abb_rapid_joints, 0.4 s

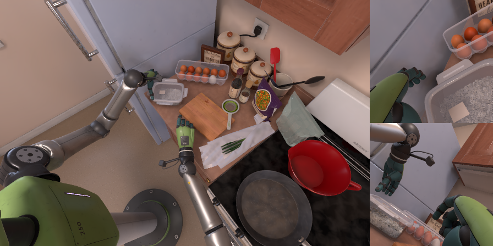R joints 59 30 -87 102 -53 -23 115, 557 106 94, 51 65 -56, 35 44 83, 41, tips 15 9 117, 15 86 118, 6 44 74, -10 40 66, -22 39 60. L joints 35 25 -6 101 4 -104 46, 598 372 90, 6 -6 -100, -71 -71 0, 96, tips 15 31 112, 21 -124 112, 4 -125 113, -13 -125 110, -29 -121 88. Camera 368 -218 830, 25 38 -89, 75 -66 -8
T_ROB_R: MoveAbsJ [59.3,29.9,-87.3,101.5,-52.9,-22.9,115.1], vmax, fine, tool0;
T_ROB_R: g_MoveTo 41.0;
T_ROB_R: Set_thumb [14.9,8.5,117.4];
T_ROB_R: Set_index [15.0,85.5,118.3];
T_ROB_R: Set_middle [6.0,43.6,74.1];
T_ROB_R: Set_ring [-10.1,39.8,66.1];
T_ROB_R: Set_little [-21.6,39.1,59.6];
T_ROB_L: MoveAbsJ [34.9,25.2,-6.4,101.1,3.5,-104.5,46.0], vmax, fine, tool0;
T_ROB_L: g_MoveTo 96.0;
T_ROB_L: Set_thumb [15.3,30.9,111.7];
T_ROB_L: Set_index [21.0,-123.9,111.9];
T_ROB_L: Set_middle [3.6,-124.7,113.2];
T_ROB_L: Set_ring [-12.7,-125.2,109.7];
T_ROB_L: Set_little [-29.2,-120.9,88.4];

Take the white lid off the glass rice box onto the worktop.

T_ROB_R: MoveAbsJ [59.2,29.9,-87.2,101.5,-53.0,-22.9,115.2], vmax, fine, tool0;
T_ROB_R: g_MoveTo 41.4;
T_ROB_R: Set_thumb [14.9,8.8,116.6];
T_ROB_R: Set_index [15.0,85.7,118.3];
T_ROB_R: Set_middle [6.0,43.4,73.4];
T_ROB_R: Set_ring [-10.1,39.8,66.2];
T_ROB_R: Set_little [-20.9,39.0,60.1];
T_ROB_L: MoveAbsJ [37.8,25.3,-9.6,98.9,1.8,-107.6,44.6], vmax, fine, tool0;
T_ROB_L: g_MoveTo 95.9;
T_ROB_L: Set_thumb [15.1,31.1,111.9];
T_ROB_L: Set_index [21.1,-124.7,111.2];
T_ROB_L: Set_middle [3.6,-124.8,113.4];
T_ROB_L: Set_ring [-12.6,-125.4,109.9];
T_ROB_L: Set_little [-29.0,-121.0,88.3];
